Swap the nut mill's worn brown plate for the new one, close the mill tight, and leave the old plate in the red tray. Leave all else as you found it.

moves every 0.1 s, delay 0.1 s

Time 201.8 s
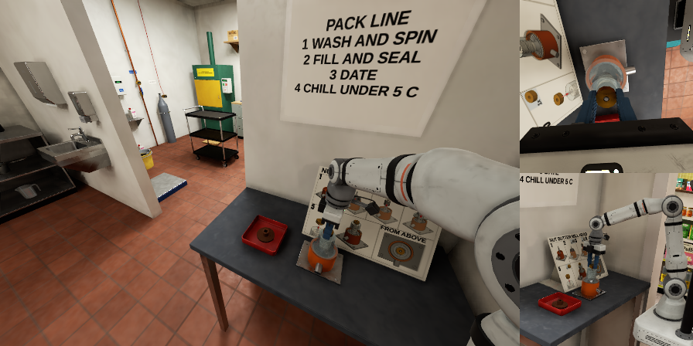C531 R557611344500600500440500420029e551519258

R501501500500542500500
R501501500500530500500
R500501500500516500500
hold
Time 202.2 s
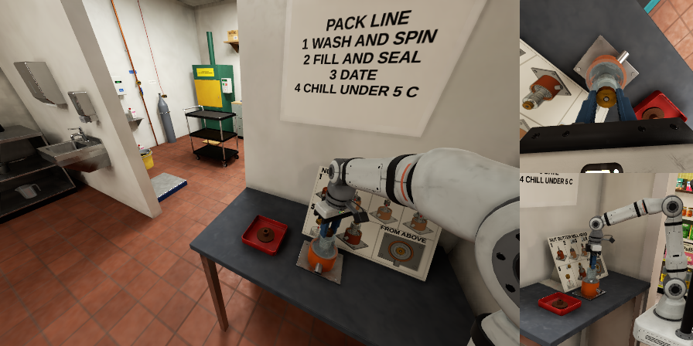C531 R557611344500600500405500470029e551519257

R500501500500501500500
hold
hold
R500501500500499500514
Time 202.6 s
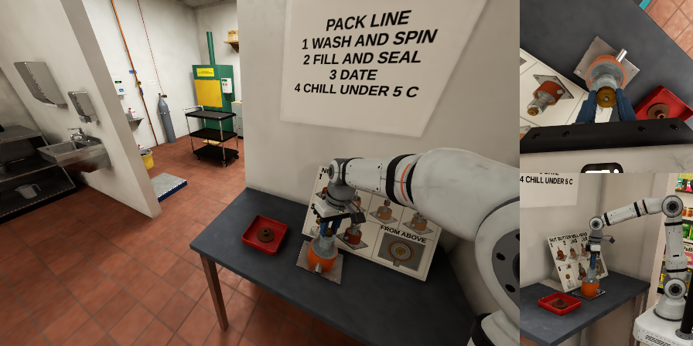C531 R557611344500600500403500475029e551519257

R500501500500499500511
hold
hold
R500500500500496500500
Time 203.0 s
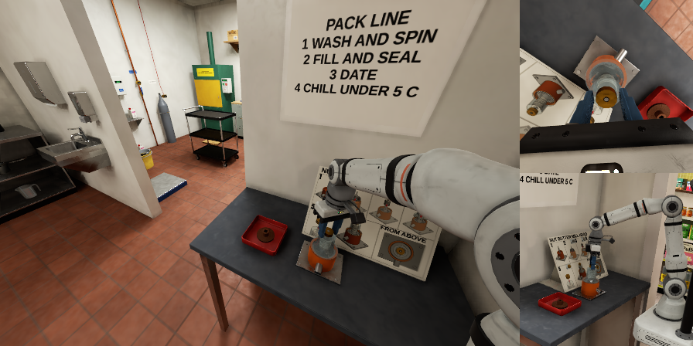C531 R557611344500600500403500475040e551519257

R500500500500478500500
R500499500500458500500
R500499500500449500500
R500500500500448500500
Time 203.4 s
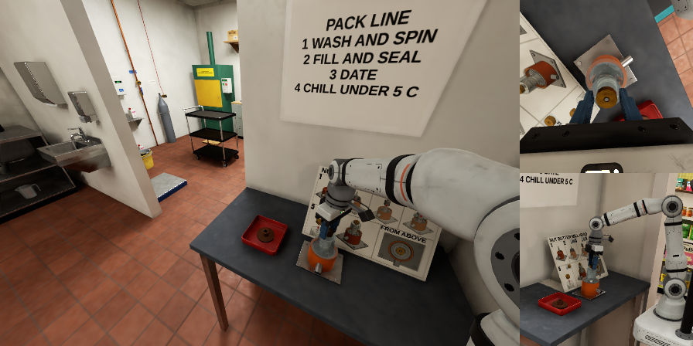C531 R557611344500600500422500438040e551519257

R500500500500448500500
R500500500500447500500
R500500500500447500500
R500500500500448500500
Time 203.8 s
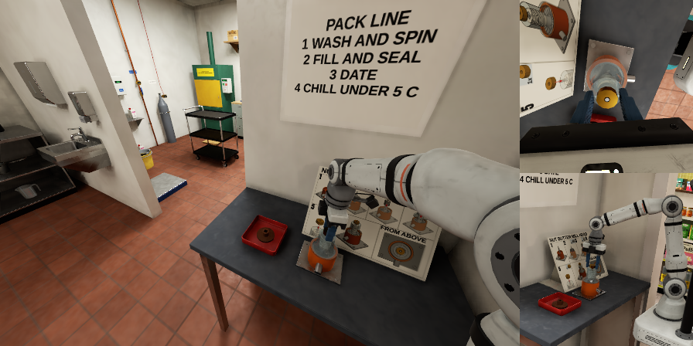C531 R556611344500600500489500401040e551519257

R500500500500448500500
R501500500500447500500
R501500500500447500500
R500500500500448500500
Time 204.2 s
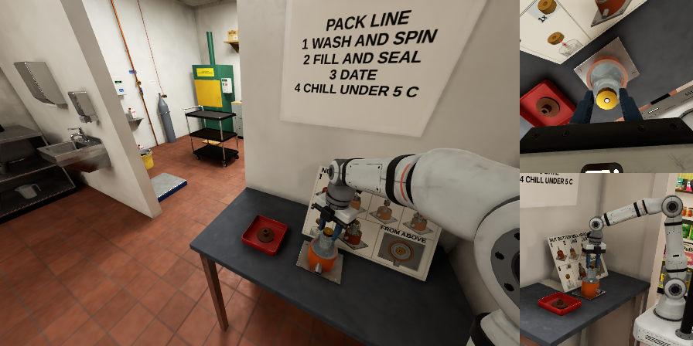C531 R556611344500600500563500422040e551519257

R500500500500448500500
R500500500500447500500
R500500500500447500500
R500499499500448499500
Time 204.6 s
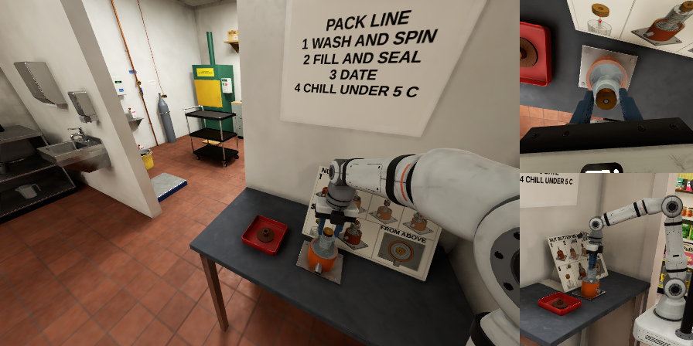C531 R556611344500600500600500490040e551519257

R500499499500448499500
R500500500500447500500
R500500501500447500500
R500500501500448500500
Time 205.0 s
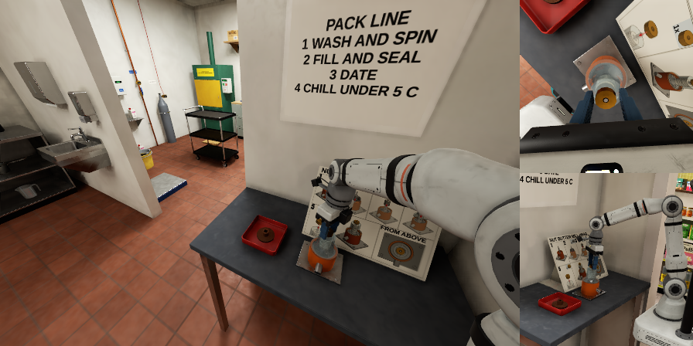C531 R557611344500600500577500564040e551519257

R500500500500448500500
R500500499500447500500
R500500500500447500500
R500500500500447500500
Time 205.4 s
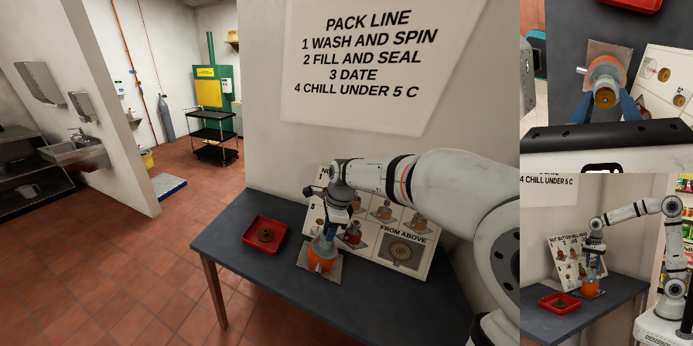C531 R557611344500600500509500600040e551519257

R500500500500448500500
R500500500500450500500
R500499500500458500500
R500499500500470500500
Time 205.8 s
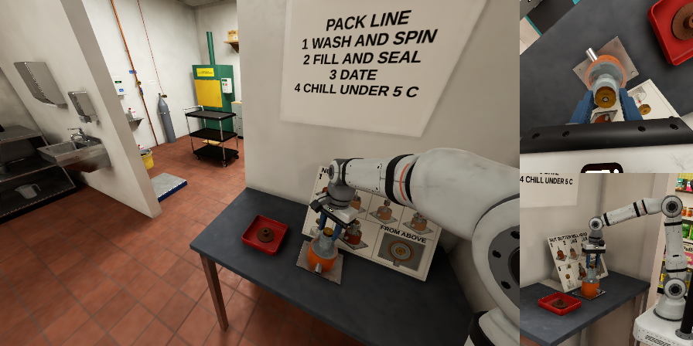C531 R557611344500600500438500579040e551519258

R500500500500484500500
hold
R500500500
R500500499500500500460
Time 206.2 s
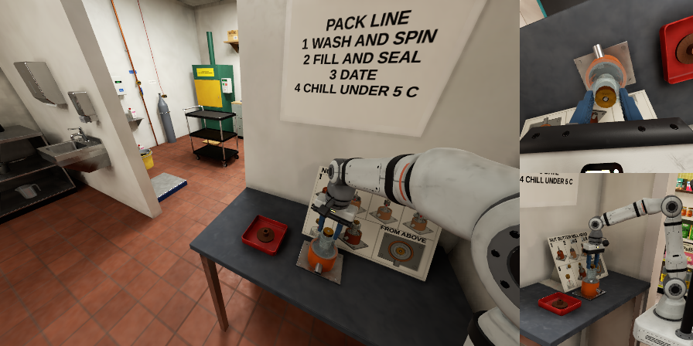C531 R557611344500600500423500564040e551519258

hold
hold
hold
hold
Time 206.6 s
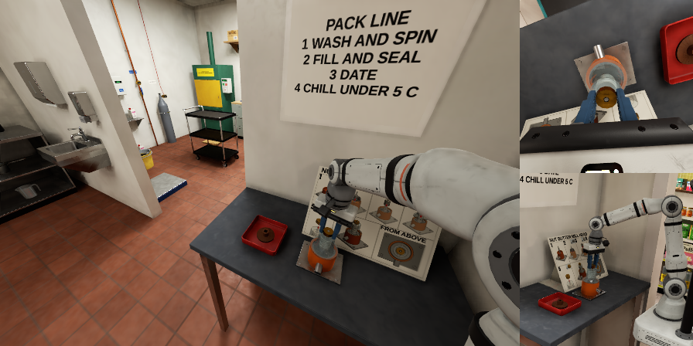C531 R557611344500600500423500564030e551519258

hold
R500500501500522500500
R500500501500544500500
R500500501501552500500
R500499501500553500500
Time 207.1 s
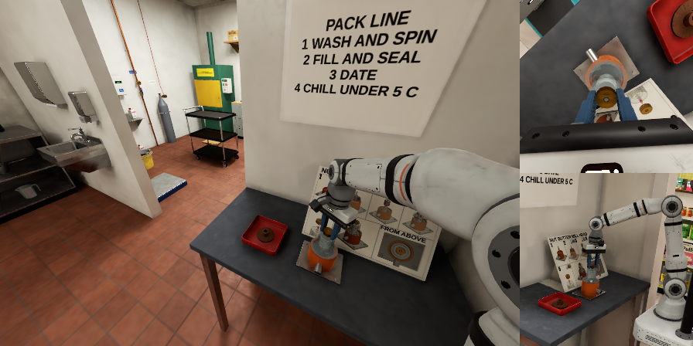C531 R557611344500600500455500590030e551519258

R500500501500553500500
R500500501500553500500
R500500501500553500500
R500500501500553499500
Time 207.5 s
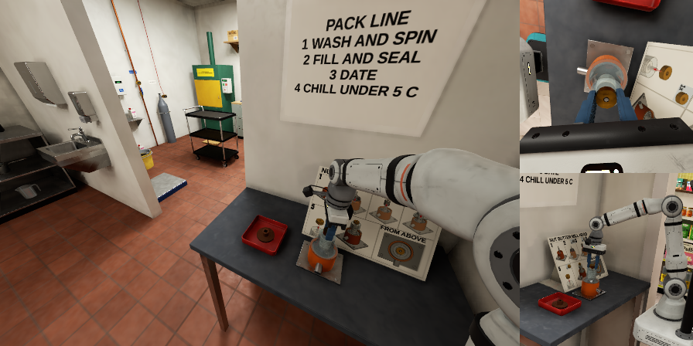C531 R557612343500600500532500595030e551519258

R500500501500553499500
R500500502500553500500
R500500502501553500500
R501500502501553500500
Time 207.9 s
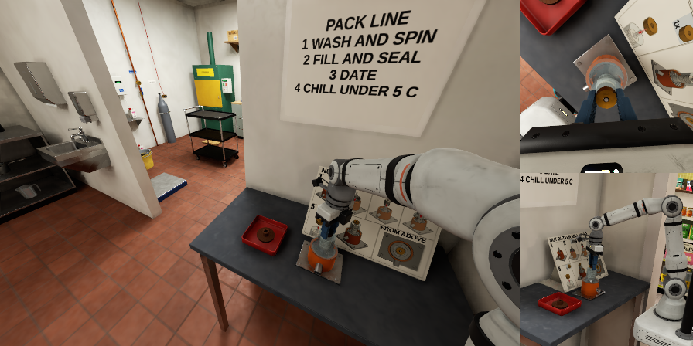C531 R557612344500600499590500544030e551519258

R501500501500553500500
R501500501500553500500
R501499501500553500500
R501499501500553500500
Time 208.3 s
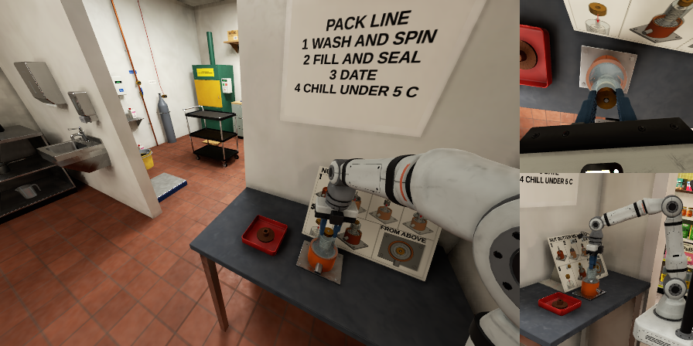C531 R556612344500600500594500467029e551519258

R501499501500553500500
R500500501500553500500
R500500501500553500500
R500500500500553500500
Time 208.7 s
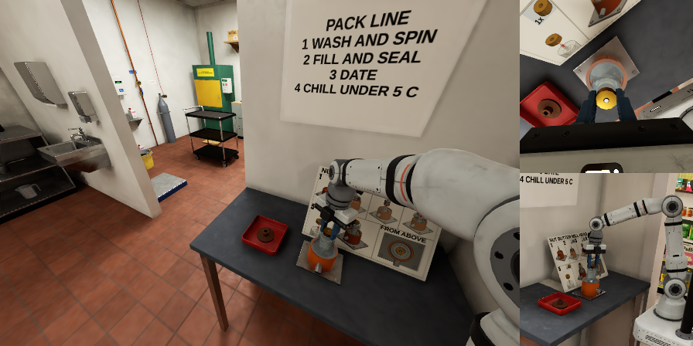C531 R556612344500600500543500410029e551519258

R500500500500553500500
R500500501500553500500
R500500501500553500500
R500500501500553500500
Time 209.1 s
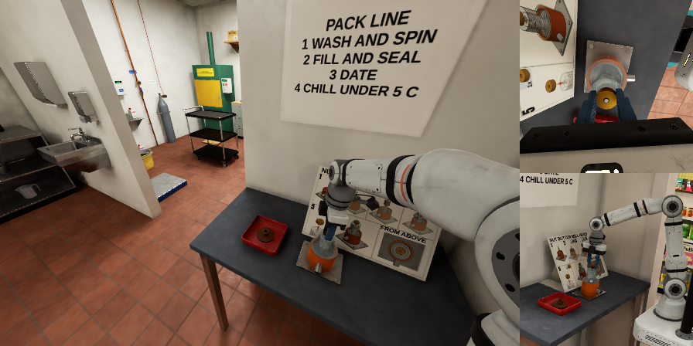C531 R557612344500600500466500406029e551519257

R500500501500553500500
R501500501500551500500
R501500501500542500500
R501500501500530500500
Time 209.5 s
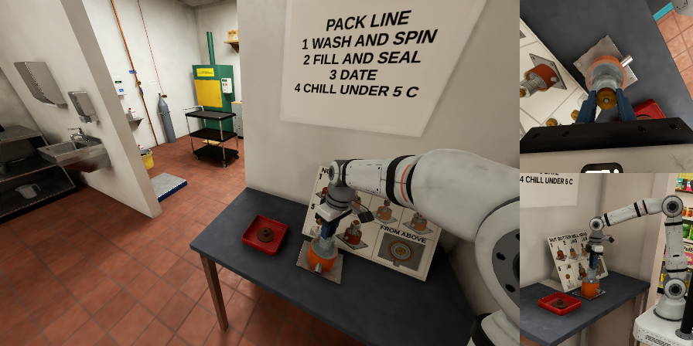C531 R557612344500600500410500456029e551519257

R501500501500516500500
hold
hold
R500500500500500500500
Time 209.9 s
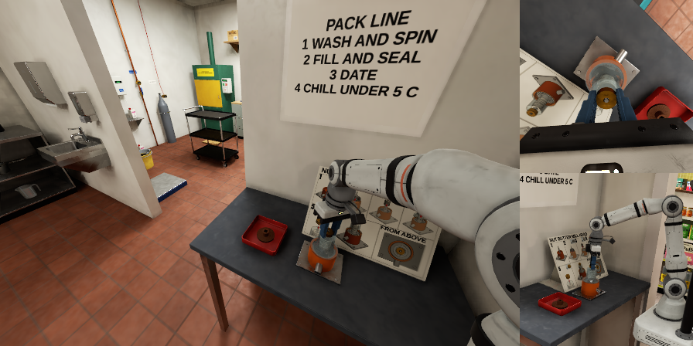C531 R557612344500600500403500475029e551519257

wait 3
R500500500500500500514
R500500500500500500511
hold
hold
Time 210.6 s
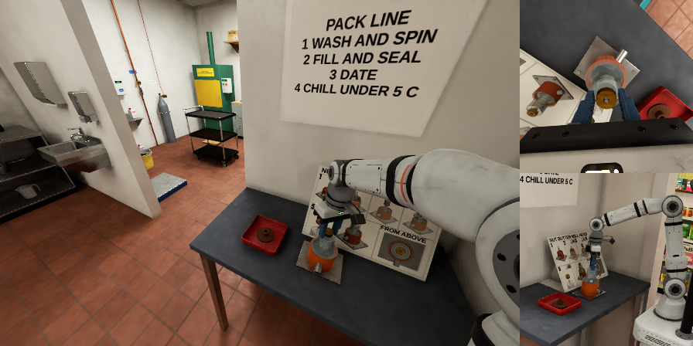C531 R557612344500600500403500475041e551519257

R500500500500498500500
R500500501500482500500
R501499501500461500500
R501499501500450500500
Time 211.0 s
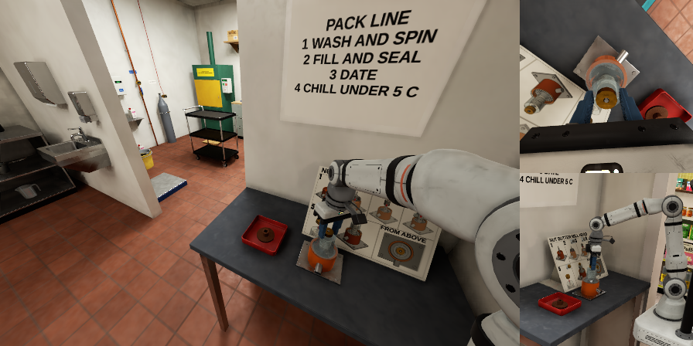C531 R557612344500600500404500471040e551519257

R500499500500447500500
R500500500500447500500
R500500500500447500500
R500500500500447500500
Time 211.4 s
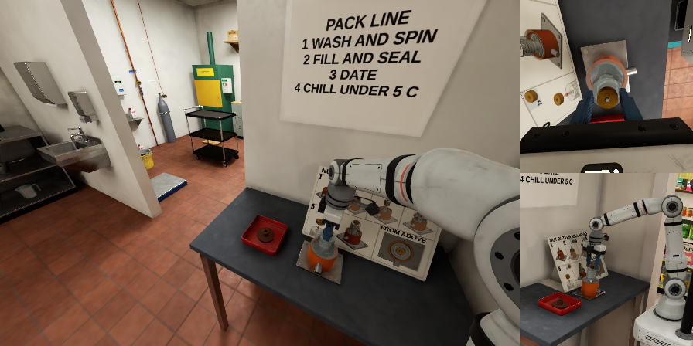C531 R557612344500600500458500409040e551519257

R499500500500447500500
R499500500500447500500
R500500500500447500500
R500499500500447500500
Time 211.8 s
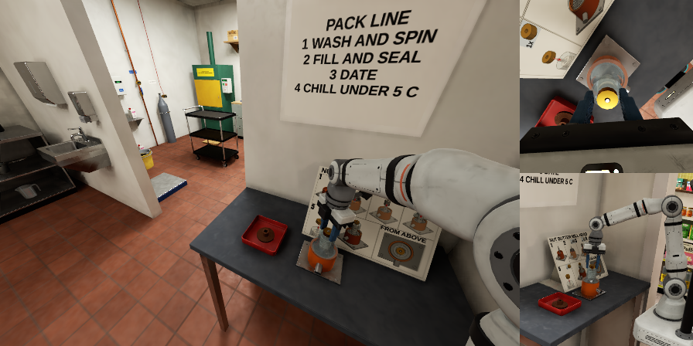C531 R556612344500600500535500406040e551519258

R500499500500447500500
R500499500500447499500
R501500499500447499500
R501500499500447500500
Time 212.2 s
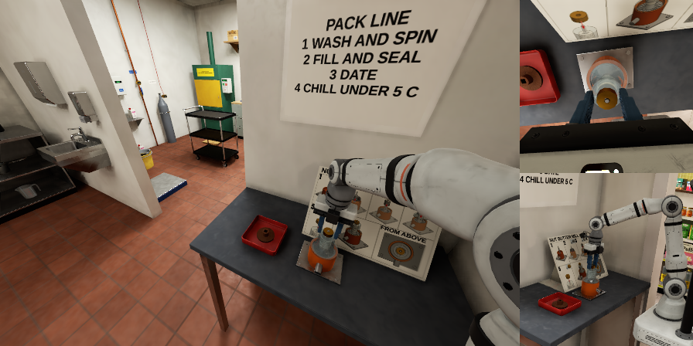C531 R556611344500600500591500460040e551519258

R501499499500447500500
R500499500500447500500
R500500500500447500500
R500500500500447500500
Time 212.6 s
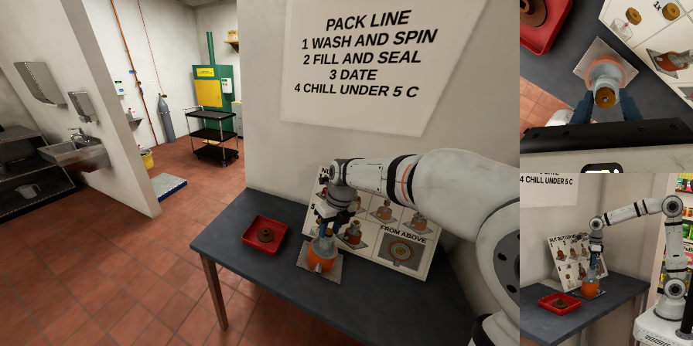C531 R557611344500600500593500537040e551519257

R501500500500447500500
R500500500500447499500
R500500500500448499500
R500500500500448500500
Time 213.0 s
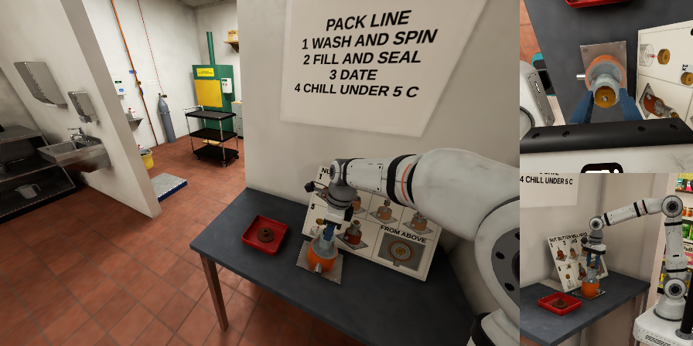C531 R557611344500600500538500592040e551519257

R500500500500447500500
R500500500500447500500
R500499500500448500500
R500499499500456500500
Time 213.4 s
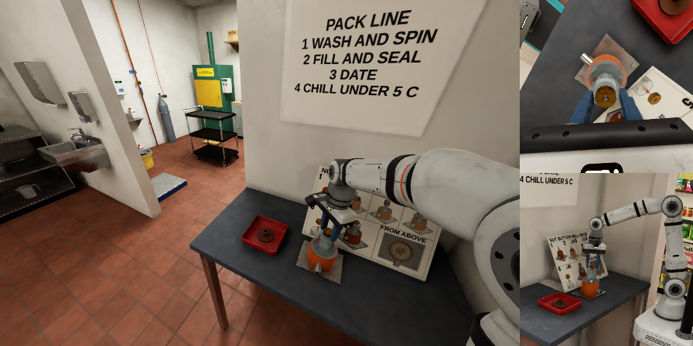C531 R557611344500600500461500592040e551519257

R499500499500467500500
R499500499500481500500
R500500500500493500500
hold
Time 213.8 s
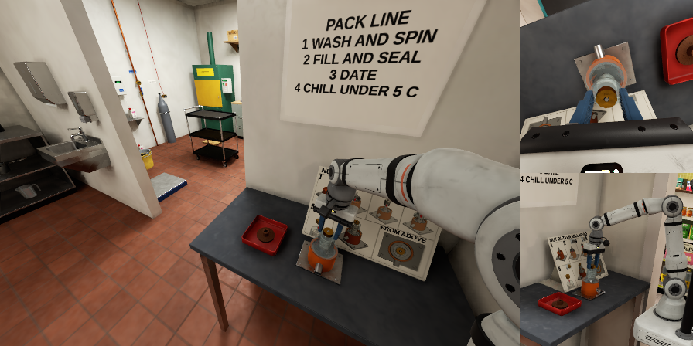C531 R557611344500600500422500562040e551519257

R500500500500500500460
hold
hold
hold
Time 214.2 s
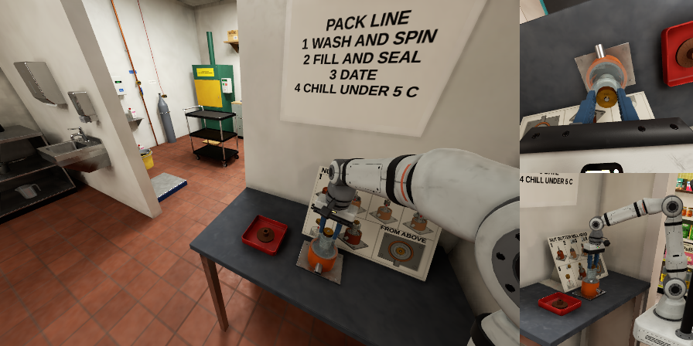C531 R557611344500600500421500561031e551519257

hold
hold
R500499500500522500500
R500500500500545500500
R501500501500553500500
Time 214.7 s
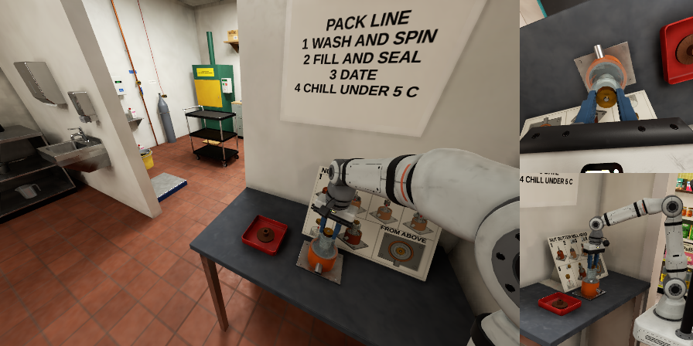C531 R557611344500600500429500570030e551519257

R501500501500553500500
R500499501500553500500
R500499501500553500500
R500499501500553500500
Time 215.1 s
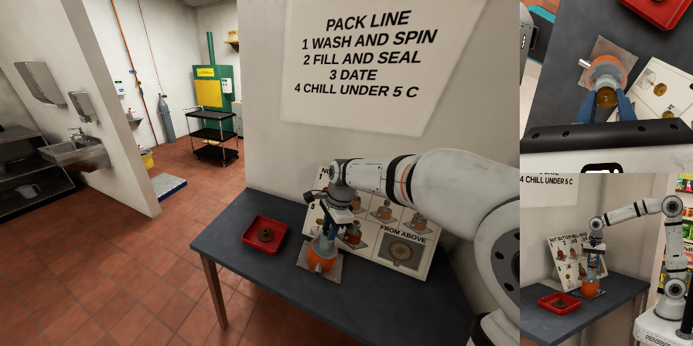C531 R557611344500600500501500600030e551519257

R500499501500553500500
R500499501500553500500
R500499501500553500500
R500500501500553500500
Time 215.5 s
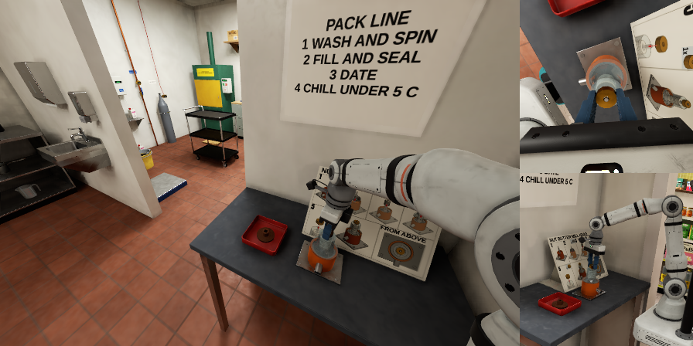C531 R557611343500600500572500570030e551519257

R500500502500553500500
R501500502500553500500
R501500502500553500500
R501500501500553500500
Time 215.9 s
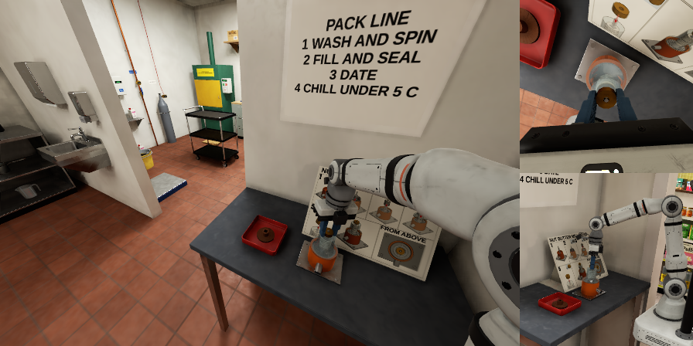C531 R556611344500600499600500497029e551519258

R501500501500553500500
R501500501500553499500
R501500501500553499500
R501500501500553499500
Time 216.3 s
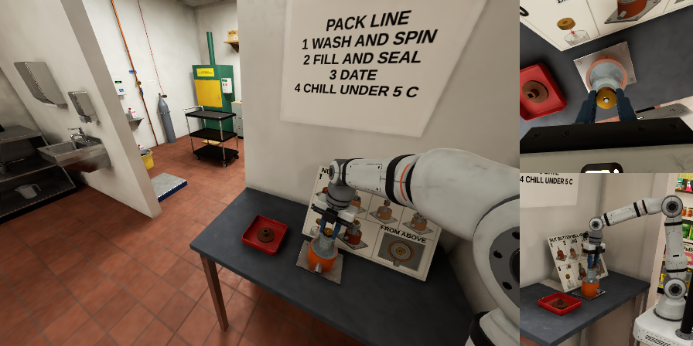C531 R556612344500600500568500427029e551519258

R501500501500553500500
R500500500500553500500
R500501500500553500500
R500500501500553500500
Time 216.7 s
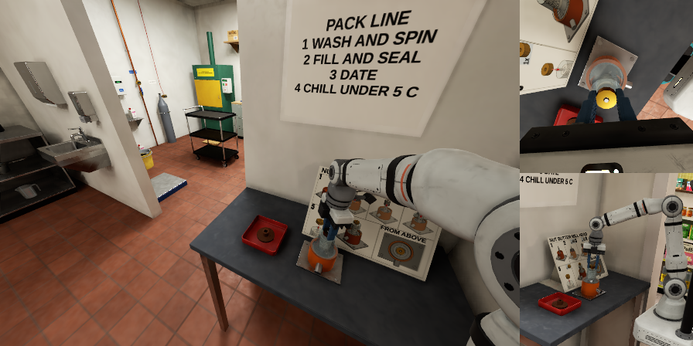C531 R557612344500600500505500400029e551519257

R500500501500553500500
R500500501500553500500
R500500501500551500500
R500500501500542500500
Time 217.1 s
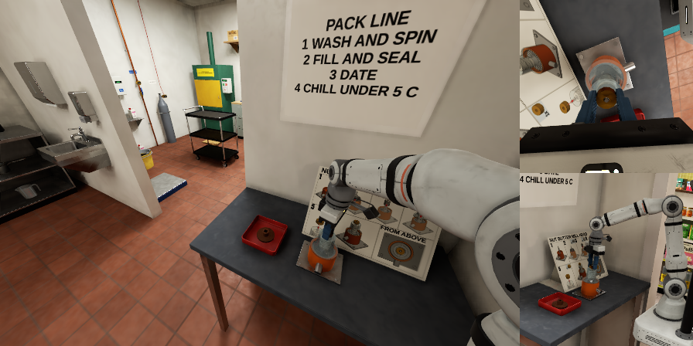C531 R557612344500600500426500433029e551519257

R500500501500530500500
R500500501500516500500
R500500501500506500500
hold
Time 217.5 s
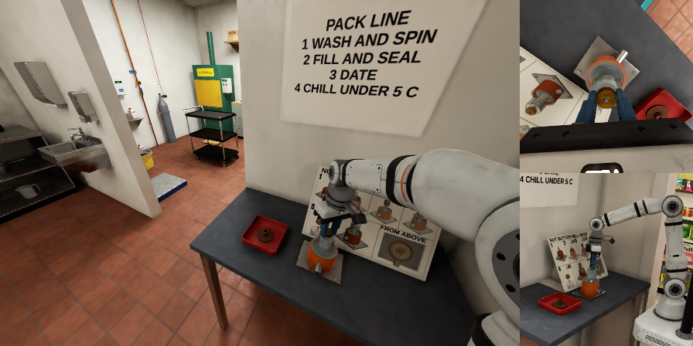C531 R557612344500600500403500474029e551519257

hold
R500500501500499500515
R500500501500499500511
hold
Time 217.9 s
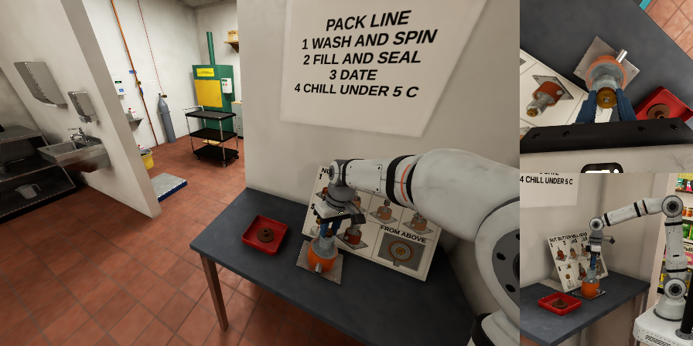C531 R557612344500600500403500475030e551519257

hold
R500499500500496500500
R500499500500477500500
R500500500500456500500
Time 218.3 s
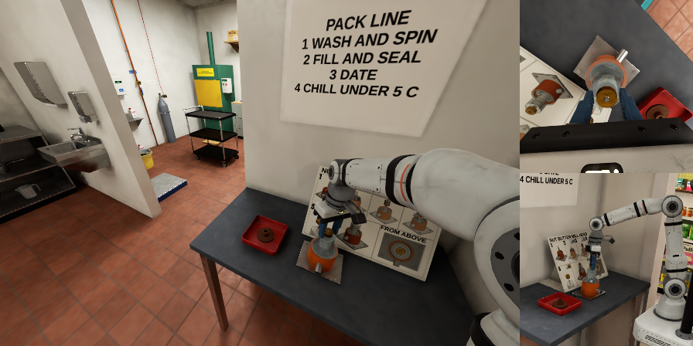C531 R557612344500600500405500469040e551519257

R500500500500447500500
R501500500500445500500
R501499500500445500500
R500500500500445500500
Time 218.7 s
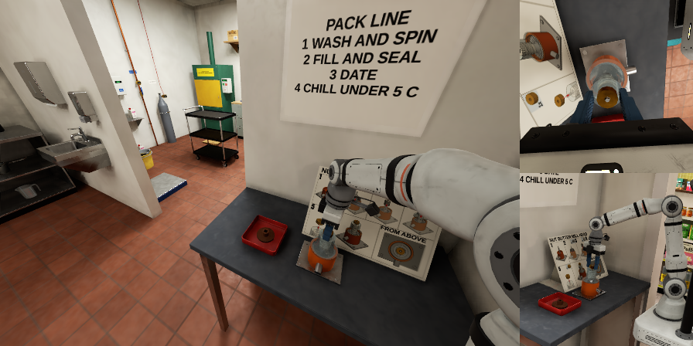C531 R557612344500600500455500411040e551519258

R499500500500445500500
R500500499500445500500
R500500500500445500500
R500500500500445500500
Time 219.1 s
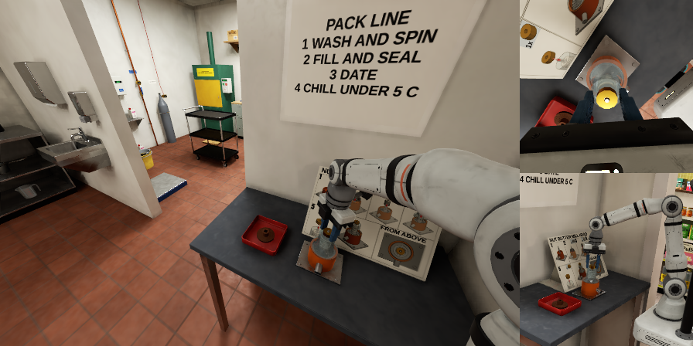C531 R557612344500600500535500406040e551519257

R500499501500445500500
R501499500500445500500
R500499499500445500500
R500500499500445500500
